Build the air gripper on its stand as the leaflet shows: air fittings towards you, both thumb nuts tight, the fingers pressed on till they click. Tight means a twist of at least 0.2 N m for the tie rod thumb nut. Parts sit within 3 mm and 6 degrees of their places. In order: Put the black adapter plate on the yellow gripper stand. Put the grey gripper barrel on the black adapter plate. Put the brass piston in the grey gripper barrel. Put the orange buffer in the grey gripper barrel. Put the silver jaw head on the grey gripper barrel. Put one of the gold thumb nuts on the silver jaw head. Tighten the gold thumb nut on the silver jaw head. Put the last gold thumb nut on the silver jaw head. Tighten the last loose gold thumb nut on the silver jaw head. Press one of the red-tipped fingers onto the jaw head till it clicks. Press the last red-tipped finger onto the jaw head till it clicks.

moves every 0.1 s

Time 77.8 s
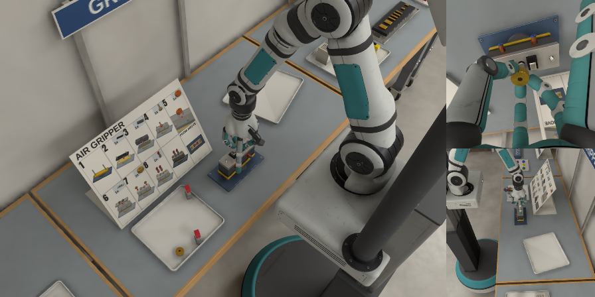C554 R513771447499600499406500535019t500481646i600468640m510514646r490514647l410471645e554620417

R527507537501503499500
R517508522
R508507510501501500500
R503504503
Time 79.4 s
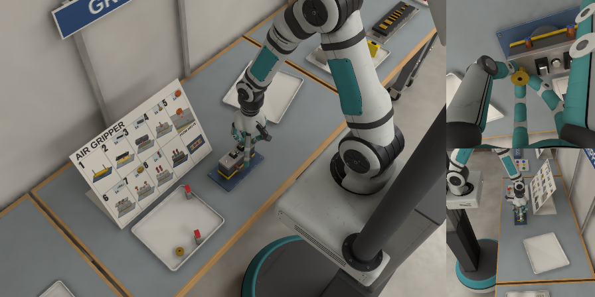C554 R521778457501600501407501538020t500481647i600468640m510514646r489514647l411471645e552624426

R501502500500515500500
R502500499500522500500
R502499499500525500500t500513493m495492495
R501499499500519500500t500514493m494491495r507488493
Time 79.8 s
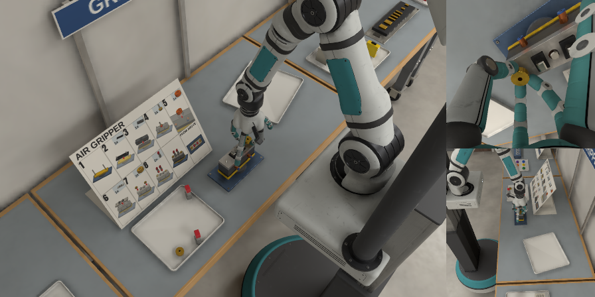C554 R521779458502600501424501565020t500481647i600468640m511514646r489514647l411471645e552624426

R501499499500509500500t500515492m493490494r508487492
Rt500517491m493488493r509486491
Rt500517490m492487492r509485490
hold
Rt500509496m496493497r505492496
Rt500500501m500500501r500500501
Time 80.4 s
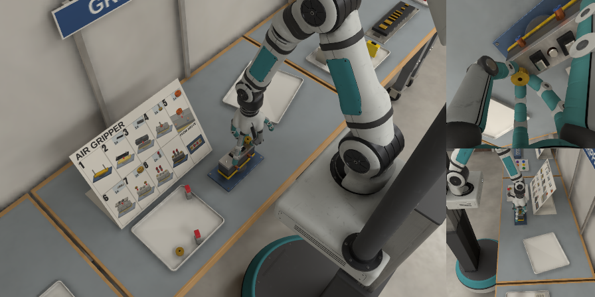C554 R521779458502600501427501568020t500481647i600468640m510514647r489515647l411471645e552624426

Rt500499500m500501500r500501500
Rm501501499r500501499
Rt500499499r500500499
Rm501500499r500500499
Rt500496500m502502500r498502500
Rt500497500r498502499
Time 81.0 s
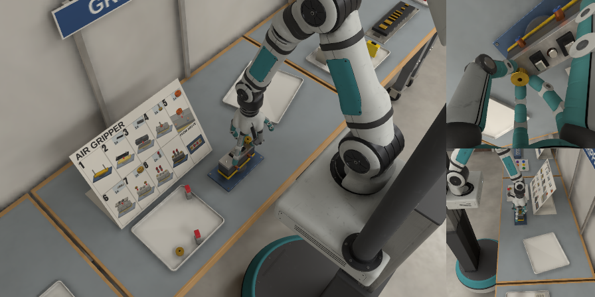C554 R521779457502600501427501568025t500479647i600468640m511516646r488517647l411471645e552624426

R501497500t500498500
R502492500499501501500i505498496r499502500l491497495
R502489500499501502500t500501500i507498495r500501500l485495491
R502491500i510497492l482494488
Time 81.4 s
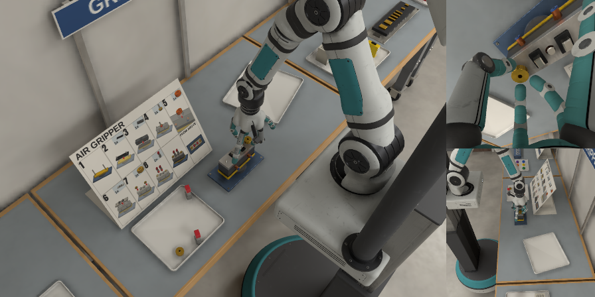C554 R521777457501600500427501569030t500477647i601467639m513518647r486519647l407470643e554623425

R502495499l486496490
R501497500i506498494l490497492
Ri504499496l494498495
Ri503499497l496499497
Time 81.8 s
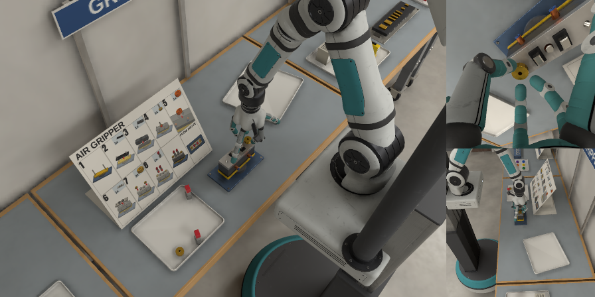C554 R521775457500600500427500569029t500477647i610464631m513518647r487519647l390464631e555622424

Rl498499498
R502499500500500501500t500504500m498497500r502497500
Rt500505500i501500499m497496500r503496500
R502500500499488501500t500506500m497496500r503496500
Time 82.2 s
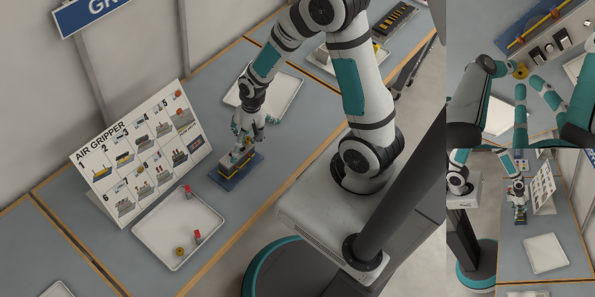C554 R521775457500600500427500569024t500480647i612464629m512516647r488517647l390464632e555622424

R501500499499467500500t500502499m499499499r501499499
R501499500500452500500t500506497i498500502m497495497r503495497l498499498
R501499500501448500500t500501500i500499500m500499500r500499500l496499497
R501499500500447500500t500505498i498500502m498496498r503496498l497499497
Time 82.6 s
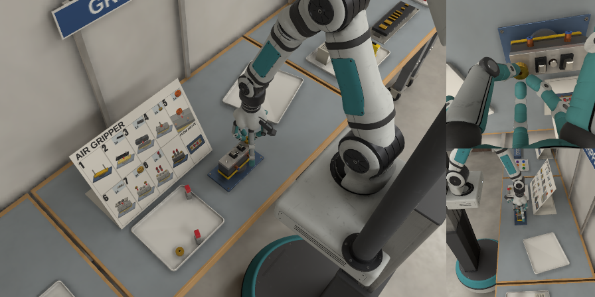C554 R521775457500600499403500524016t500485645i612464629m509513645r490514645l391464633e555622425

R501499499500447500500t500509496i494502505m495494497r505493497l500501500
R501499500500447500500t500512493m494491494r507491494l506502505
R502499500500446500500t500495502i499501501m502503502r499502502l501500501
R502499500500445500500i505499496l497499497
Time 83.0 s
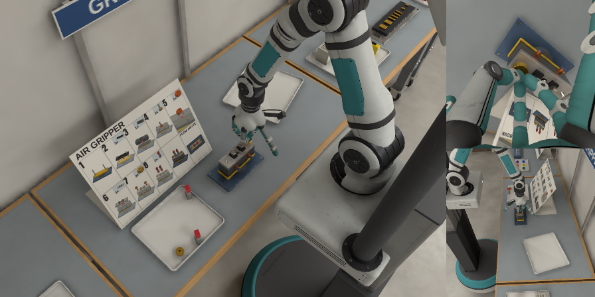C554 R521775457501600499420500440002t500493641i607465634m507507643r493508643l392465634e555622425

R501499500500445500500m503506504
R501499500500445500500
R501499500500445500500
R501499499500445501500
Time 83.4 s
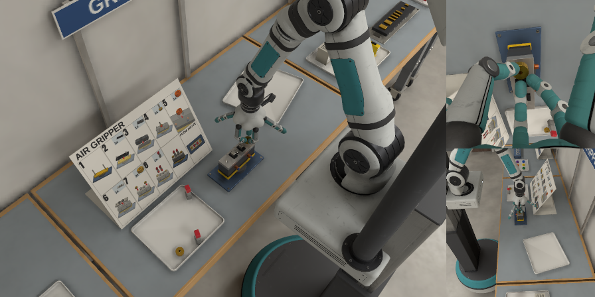C554 R521775457501600499489499401017t500484646i613464629m510513647r491513646l388464629e554622425

R501499499500445501500
R502500500501451500500
R502504500501471500500
R502507500500495500500
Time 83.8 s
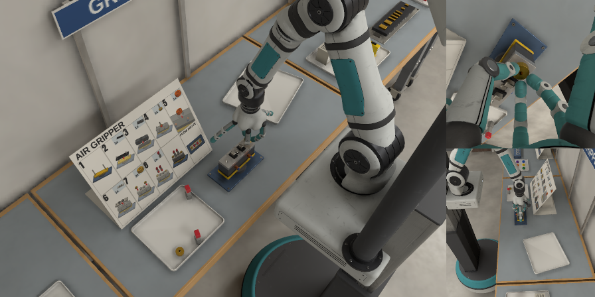C554 R521775457501600501550500414017t500483646i613464629m510513647r491513646l387464629e554622425

R501505500500523500500
R501502500500543500500t500500501
R501502500500552501500
R502502500500554501500
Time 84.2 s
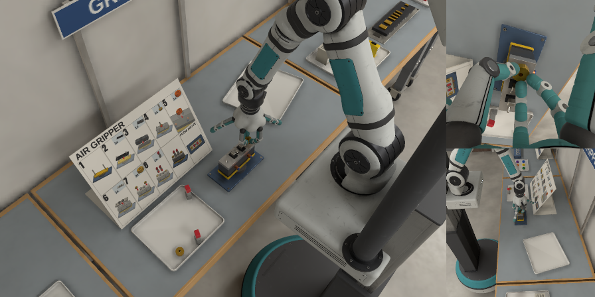C554 R521776457501600500505500400017t500484646i613464629m511513647r491514647l387464629e553623425

R502503500499554500500m499501500r499499500
R502503499499554500500m498501500
R502502499500554500500r499499500
R502503499500554500500r499499500
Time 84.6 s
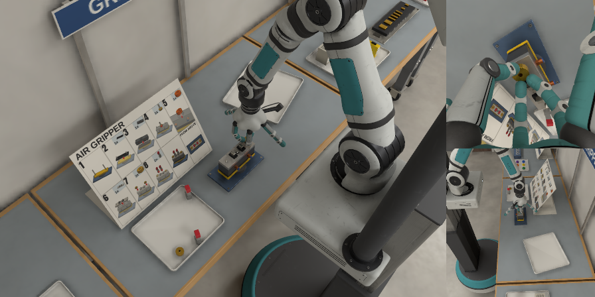C554 R521776457500600500433500426017t500484647i613464629m510513646r490514647l387464629e554623425

R501503499499554500500
R501502499499554500500
R502503499500553500500
R502503499500553500500
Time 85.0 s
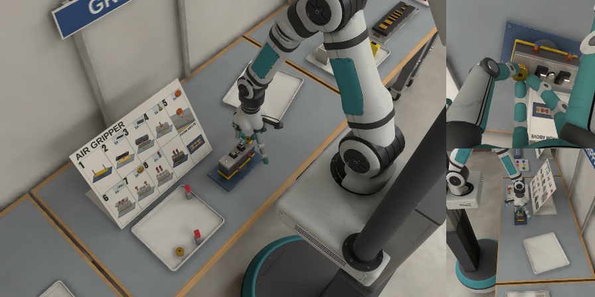C554 R521777457500600500400500494017t500484647i613464629m509514646r490514647l387464629e554623425

R501502499500554501500r500499500
R501503499499554501500
R502503499499554500500r500498500
R502502499500554500500m500499501
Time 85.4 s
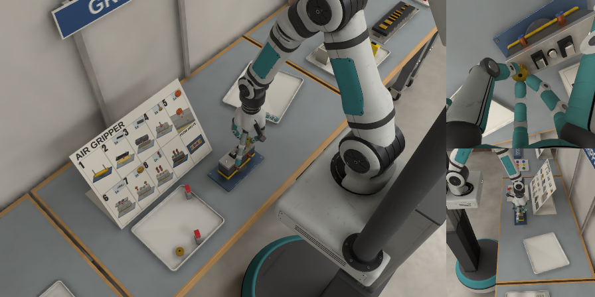C554 R521777457499600499425500566017t500484647i613464629m509514647r490514647l387464629e554623426

R501503499500554500500t500499500
R501503499500553501500
R502503499500553501500m500499500r501498499
R502503499499554500500
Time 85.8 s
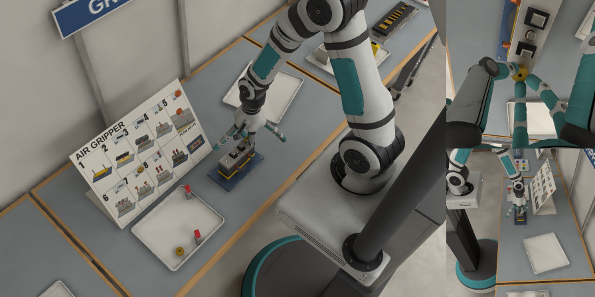C554 R521777458499600501493499600017t500483646i613464629m509513647r490514647l387464629e554623425

R502503499499554500500
R501503499499554500500t500500501m500499499
R501502498500554500500
R501503498500554500500
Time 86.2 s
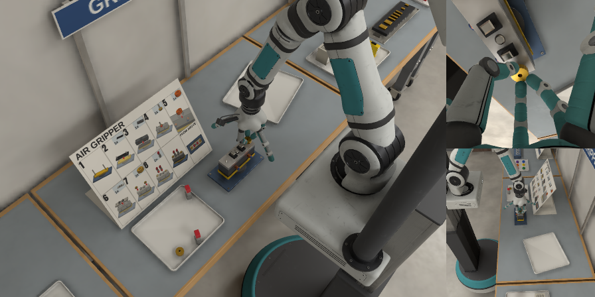C554 R521777458500600501565500576018t500483647i613464629m510513647r491514647l387464629e554623425

R501503499500554500500t500501500r500497499
R501502499500553501500
R501503499500553501500r500496499
R501503499499554500500
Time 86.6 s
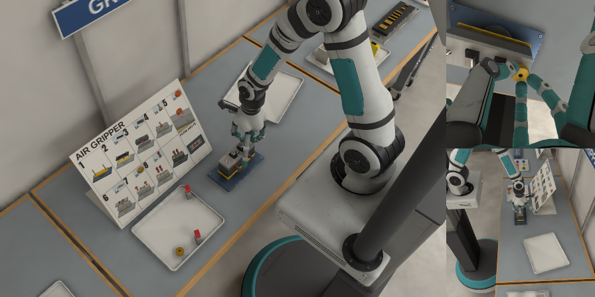C554 R521777457500600501598500518018t500483647i613464629m511513647r491514647l387464629e553623425

R501503499499554500500m498499499
R501503499500549500500t500501499r499496499
R501502499500530500500r499495499
R501502499500511500500m497499499
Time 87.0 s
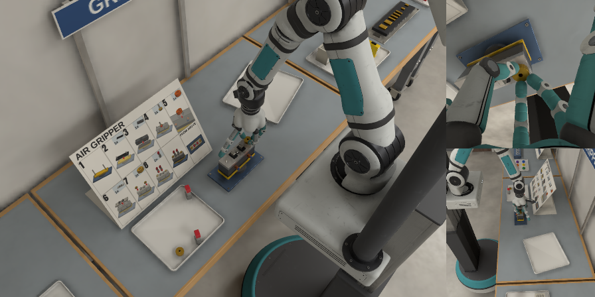C554 R521777457501600501585500447018t500483647i613464629m511513647r491514647l387464629e553623425

Rt500502499
hold
hold
R500499500t500503499
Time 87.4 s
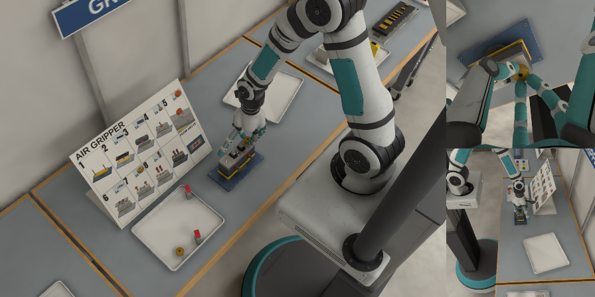C554 R521777457501600501584500446017t500483647i613464629m510513646r491513647l387464629e553623425

R500496500500496500500r499496498
R500496499500477500500
R501498499500458500500t500501500m499500500r500498499
R501499500500449500500t500499501m500499501r501502501
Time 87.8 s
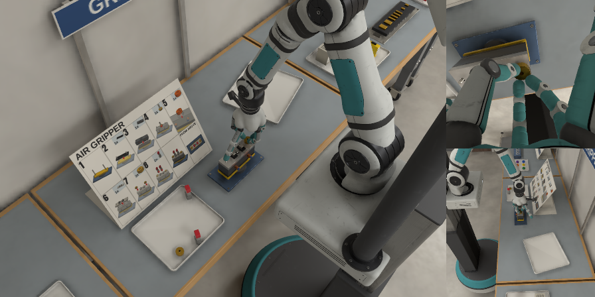C554 R521776457501600501597499476013t500486646i613464629m508514646r490509645l387464629e554622424

R501499500500447500500m501499500r501503501
R502499500500447500500t500498500r501503501
R502499500500447500500t500499500
R501500500500447500500m501500500
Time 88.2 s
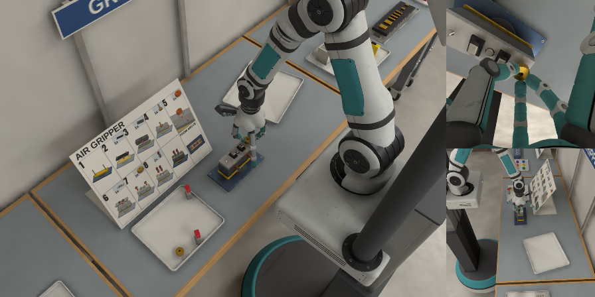C554 R521776457500600501590499543015t500484647i613464629m509513646r491512646l387464629e554622424

R501500500500447500500
R502499500500447500500
R502499500500448500500
R501499500500448500500
